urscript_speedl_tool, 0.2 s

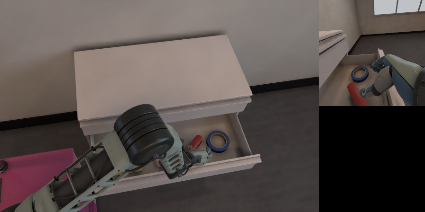R 220 1125 489, 11 72 69, 99 0 -15, 58, tips 12 4 105, 17 75 106, 3 75 106, -10 75 103, -23 77 91. Camera 1706, 4 85 53, 100 -5 0

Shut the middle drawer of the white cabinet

speedl(in_tool([-0.098, 0.031, -0.093, 0.50, -0.01, -0.54]), a=5)
rq_move(70)
set_thumb([0.000, 0.000, 0.000])
set_index([0.000, 0.000, 0.000])
set_middle([0.000, 0.000, 0.000])
set_ring([0.000, 0.000, 0.000])
set_little([0.000, 0.000, 0.000])
